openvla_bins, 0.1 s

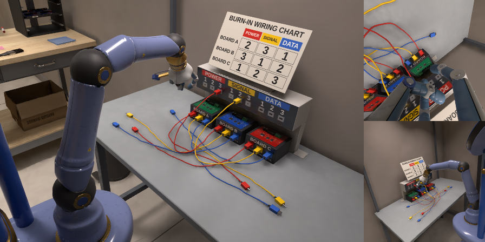R 8 -131 1159, 13 44 89, 27 -88 39, 33, tips 0 28 102, 20 11 146, -20 12 146. Base. Camera 1569, 3 -85 -53

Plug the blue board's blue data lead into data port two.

111 130 131 128 116 120 60 128 128 128 128 128 128 128 128 128 128 128 128
